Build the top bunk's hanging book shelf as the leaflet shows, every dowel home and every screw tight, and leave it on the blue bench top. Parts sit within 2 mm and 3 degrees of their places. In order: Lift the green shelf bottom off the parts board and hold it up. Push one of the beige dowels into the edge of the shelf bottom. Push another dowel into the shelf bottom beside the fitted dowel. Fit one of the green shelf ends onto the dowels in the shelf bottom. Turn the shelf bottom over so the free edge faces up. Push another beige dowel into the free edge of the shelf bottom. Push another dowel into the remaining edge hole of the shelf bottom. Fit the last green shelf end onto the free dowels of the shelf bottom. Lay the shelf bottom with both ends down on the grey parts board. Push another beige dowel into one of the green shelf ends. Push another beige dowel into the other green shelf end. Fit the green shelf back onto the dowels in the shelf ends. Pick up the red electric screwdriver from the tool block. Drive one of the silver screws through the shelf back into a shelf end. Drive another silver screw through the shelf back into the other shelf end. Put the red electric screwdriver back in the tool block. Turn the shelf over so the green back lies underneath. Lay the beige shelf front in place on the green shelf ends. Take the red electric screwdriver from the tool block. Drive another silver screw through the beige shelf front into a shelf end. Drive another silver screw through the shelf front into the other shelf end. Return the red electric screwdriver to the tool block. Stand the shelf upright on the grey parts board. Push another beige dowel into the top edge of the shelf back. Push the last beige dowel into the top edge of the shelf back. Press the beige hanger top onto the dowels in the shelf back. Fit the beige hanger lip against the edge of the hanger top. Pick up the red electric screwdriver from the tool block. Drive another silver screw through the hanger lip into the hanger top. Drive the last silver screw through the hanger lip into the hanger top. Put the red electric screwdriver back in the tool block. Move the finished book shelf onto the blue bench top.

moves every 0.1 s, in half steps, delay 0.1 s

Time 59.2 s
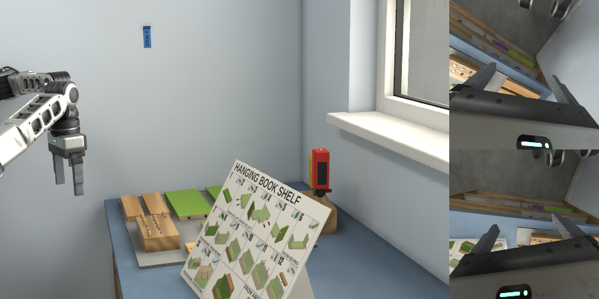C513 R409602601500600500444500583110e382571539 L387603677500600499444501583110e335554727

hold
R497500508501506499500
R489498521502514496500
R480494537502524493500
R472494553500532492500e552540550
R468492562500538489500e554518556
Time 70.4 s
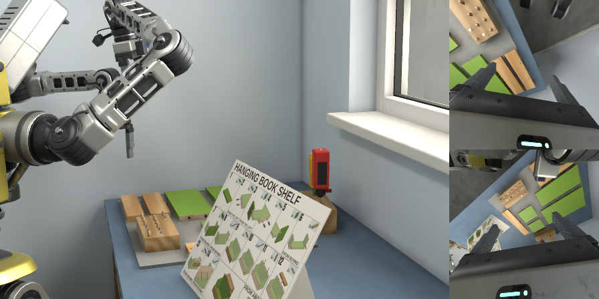C513 R444550670514599501519496598110e468523611 L418603692501600499410501543110e348554709

R557480583501528504500e472490553
R561498590500526506500e476502568
R560504592501526504500
R560506589501524504500
R557510586500524503500
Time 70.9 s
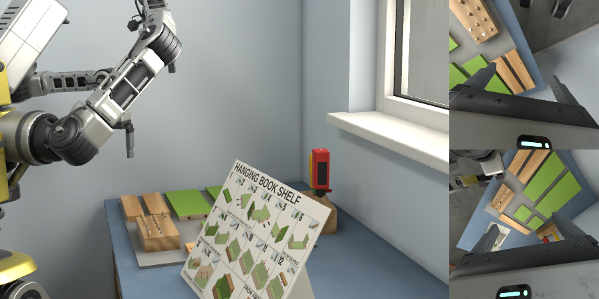C513 R460546693508600499543498590110e460523629 L418603692501600499410501543110e348554709

R553532581498528504500
R548556573498532504500
R536584551498532504500
R520602531497528503500
R511610515497526503500
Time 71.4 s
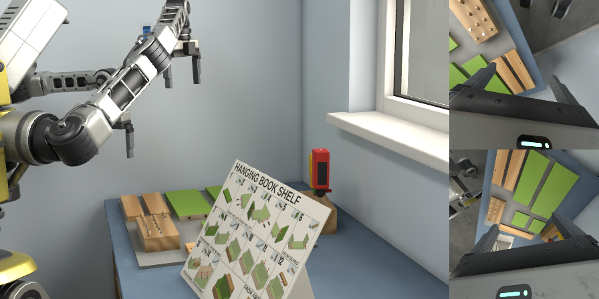C513 R470562708503600495566502575110e456533645 L418603692501600499410501543110e348554709

R505610509497526503500
R504610507498526504500e536534492
R504610507498526504500
R503608506497526503500
R501606504496524504500
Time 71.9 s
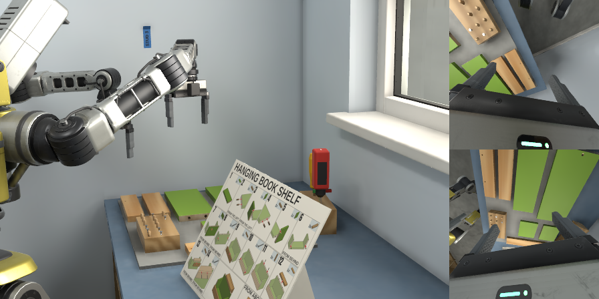C513 R471592710499600492582505557110e465543643 L418603692501600499410501543110e348554709

R503606506497524506500
R503608506498526504500
R503608506497526503500
R503606506497524503500
R503602506498524504500
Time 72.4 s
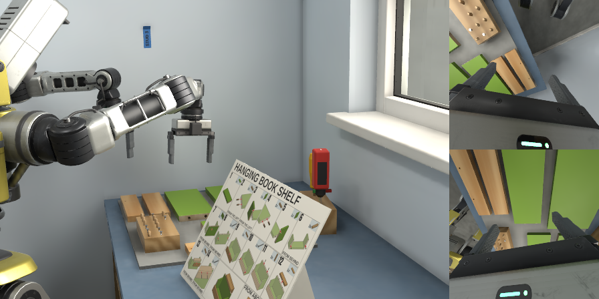C513 R472621712493599490593510536110e468557646 L418603692501600499410501543110e348554709

R503596506498522504500e495544515
R501580504499514501500e492536512
R500558503500506500500
R501532501
hold
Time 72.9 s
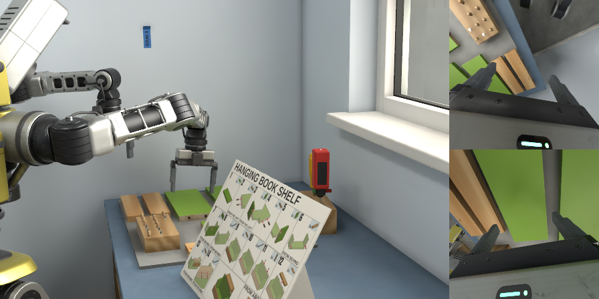C513 R472639713490599490596513525110e467567649 L418604692501600499410501543110e348554709

R500500500
hold
hold
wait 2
R499516499
R499532499
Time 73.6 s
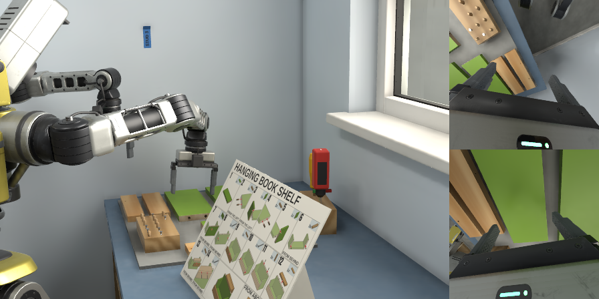C513 R472641713490599490596512525110e467567649 L418603692501600499410501543110e348554709

R497536497
R497530500
R494522500
R494512500
R493504498
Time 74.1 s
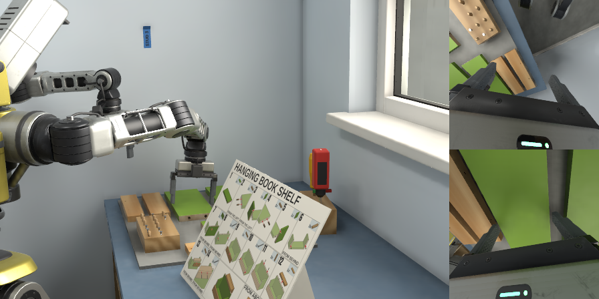C513 R471648712490599490596512525110e467571650 L418603692501600499410501543110e348554709

R492502497
R496502498502500493500
R497506500503500489500
R499508499503500489500
R499508499503500489500
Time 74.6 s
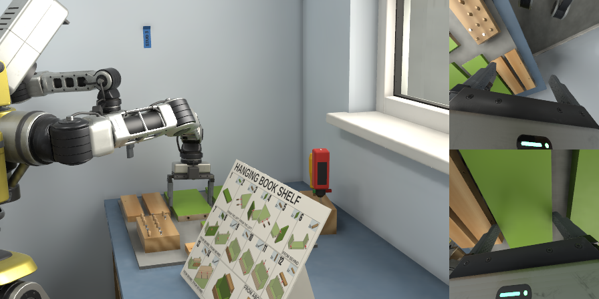C513 R470649712496600492597506525110e468569649 L418603692501600499410501543110e348554709

R500512500505500490500
R500516500507500493500
R501520499510500499500
R501522499510500502500
hold
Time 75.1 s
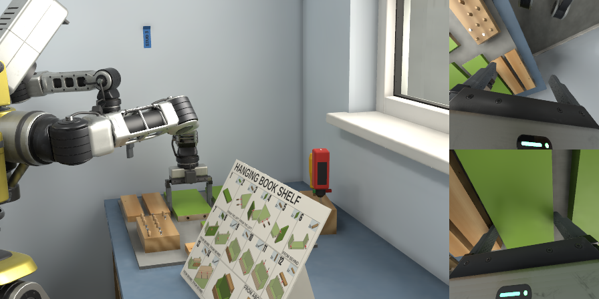C513 R470652712500600499597500525110e470568646 L418603692501600499410501543110e348554709

R500508500503500500488
R500504500500500500500
L501500501500498500460
L506500500497492497460
R500500500 L511500500493482493460
